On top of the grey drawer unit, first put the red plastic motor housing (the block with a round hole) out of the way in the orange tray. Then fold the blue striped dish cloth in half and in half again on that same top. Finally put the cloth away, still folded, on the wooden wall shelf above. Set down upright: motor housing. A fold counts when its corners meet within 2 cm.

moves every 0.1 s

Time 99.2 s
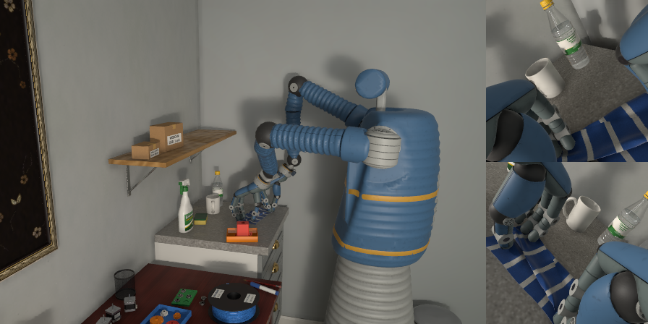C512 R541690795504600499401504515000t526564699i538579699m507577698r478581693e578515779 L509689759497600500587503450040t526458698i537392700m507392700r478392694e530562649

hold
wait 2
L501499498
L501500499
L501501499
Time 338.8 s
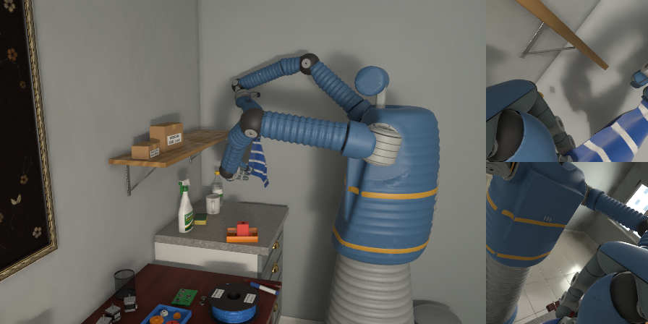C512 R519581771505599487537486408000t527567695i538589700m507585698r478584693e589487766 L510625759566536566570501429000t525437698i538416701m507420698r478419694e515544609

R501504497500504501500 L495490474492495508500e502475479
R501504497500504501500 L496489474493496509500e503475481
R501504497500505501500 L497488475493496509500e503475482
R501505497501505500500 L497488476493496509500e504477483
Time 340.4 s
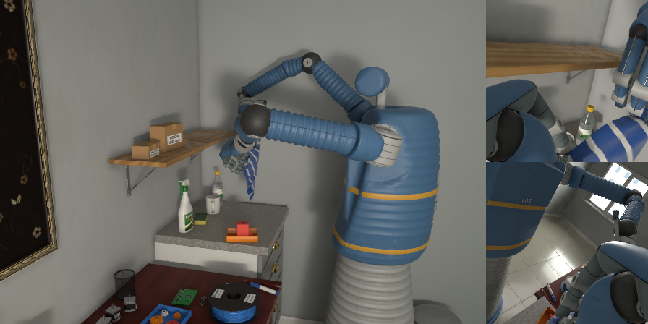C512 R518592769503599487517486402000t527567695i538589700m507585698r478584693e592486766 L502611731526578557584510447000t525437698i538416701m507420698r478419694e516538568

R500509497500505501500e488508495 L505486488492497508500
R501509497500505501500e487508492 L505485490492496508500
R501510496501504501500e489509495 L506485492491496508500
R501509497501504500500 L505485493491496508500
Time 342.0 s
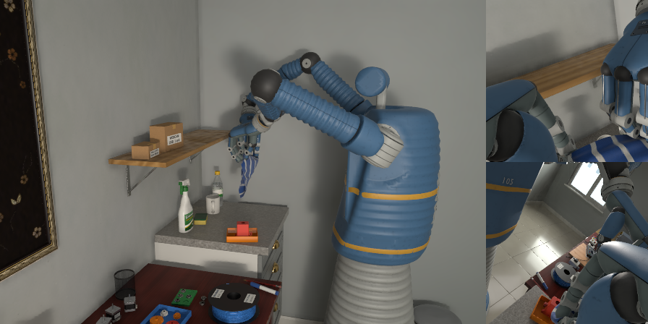C512 R517604767500599487502487401000t527568695i538589700m507586698r478584693e590486763 L504599725494593535588521458000t525436698i538416701m507420698r478419694e525511581

hold
hold
L502498498
hold
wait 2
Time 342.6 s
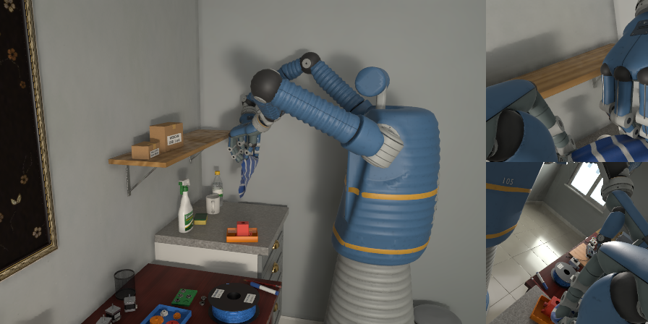C512 R517604767500599487502487401000t527568695i538589700m507586698r478584693e590486763 L504599726494593535588521458000t525436698i538416701m507420698r478419694e525511581

hold
hold
hold
hold
hold
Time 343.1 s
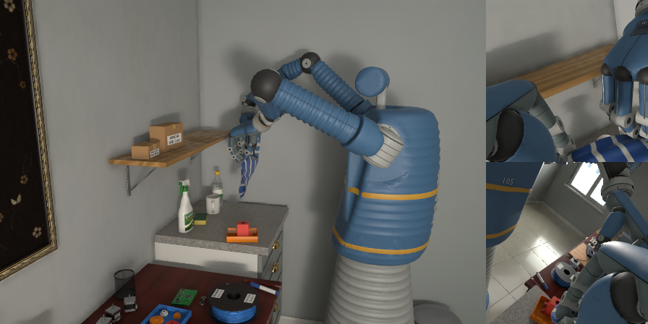C512 R517604767500599487502487401000t527567695i538590700m507586698r478584693e590486763 L504599726494593535588521458000t525436698i538416701m507420698r478419694e525511581

hold
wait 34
R500499497
R499501494500500499500t501508497i499493497m500503500r500507501
R499503492t500486501i499511500m500515501r499521501
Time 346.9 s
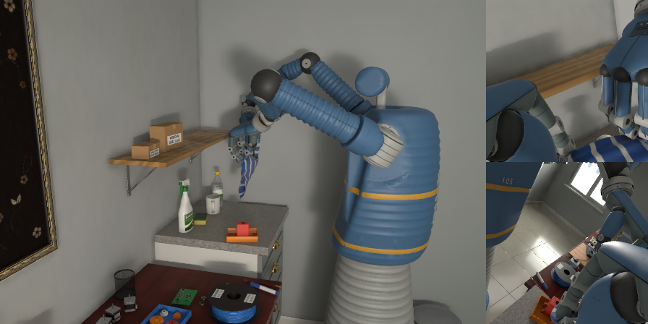C512 R516604766500599487501487401000t527567695i537590700m507588698r478588694e589486763 L504599725494593535588521458000t525436698i538416701m507420698r478419694e525511581

R499505491t500470503i500526501m500524502r500527501
R499504493t500466503i500523500m500518501r501517499
Rt499479501i500515500m500516501r501512499
R502499498r500507499
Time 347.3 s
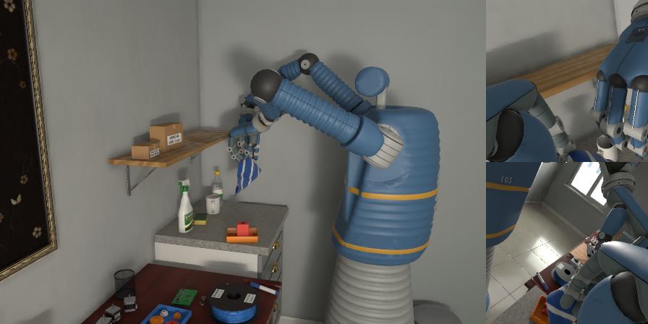C512 R516606765501599487501487401054t526534698i537615700m507613700r478613694e588487762 L504599725495593536588521458000t525436698i538416701m507420698r478419694e525511581

R502497499500501501500
R502496500500503501500 L501498497
R502496500500506500500 L500496495
R502495499500509500500 L499495492499500501500
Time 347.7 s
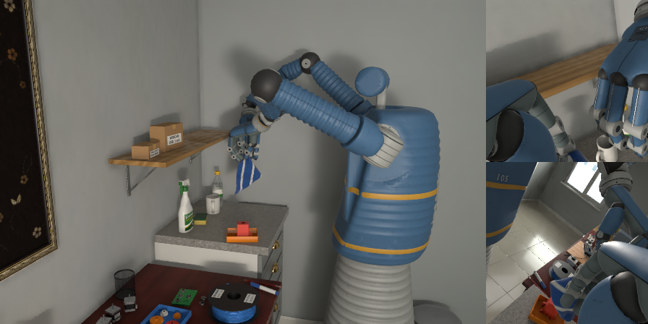C512 R516605765500599486497486401057t526533698i537616700m507616700r478616693e589486762 L504598725495593536588521457000t525436698i538416701m507420698r478419694e525511581

R503496499500513500500e505496503 L498493489
R503495499501516500500e508492502 L497493487
R504496499500519500500 L497492487499499500500
R503495499500520500500 L496492487
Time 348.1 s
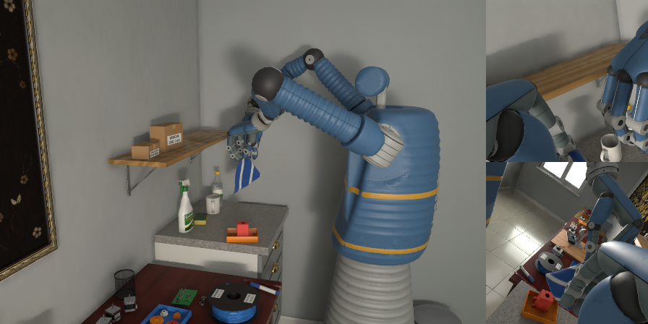C512 R516605765498599487481487403057t526533698i537616700m507616700r478616693e594482761 L503597722494594535588522457000t525436698i538416701m507420698r478419694e526509578

R502496499500520501500 L495492486498500501500
R502497499501520500500 L495492485498500501500
R502497498501520500500 L496492485
R503498497500520500500 L497491485499499501500
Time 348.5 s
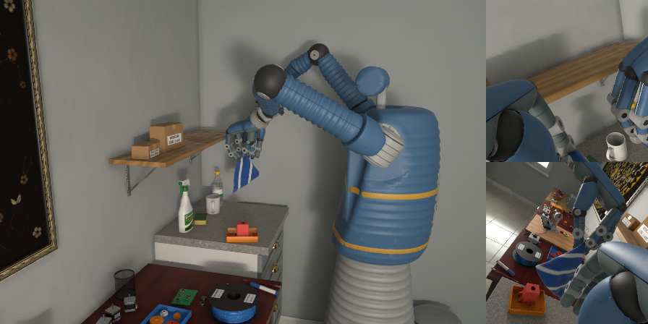C512 R516604766495599488455487412057t526533698i537616700m507616700r478616693e599476758 L501594717493594533588521457000t525436698i538416701m507420698r478419694e527507574

R503498498500520500500 L496491485499499501500
R503499498499520500500e509493496 L497491486498499501500
R503499498498520499500e507494496 L497492486
R503500497497520498500e506495496 L496492486498500500500
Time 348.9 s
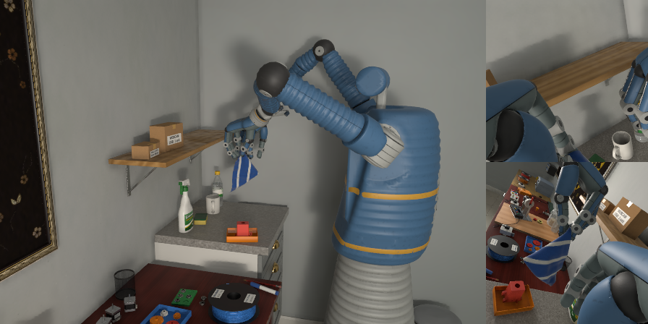C512 R517605765493599488435486426057t526533698i537616700m507616700r478616693e604472756 L499592712492595531588521458000t525436698i538416701m507420698r478419694e529506570

R503500497497519498500e504496494 L495491485
R503501496498519498500e503496492 L495491485498500501500
R502501495498519499500 L496491485
R502502494498520499500 L497492485
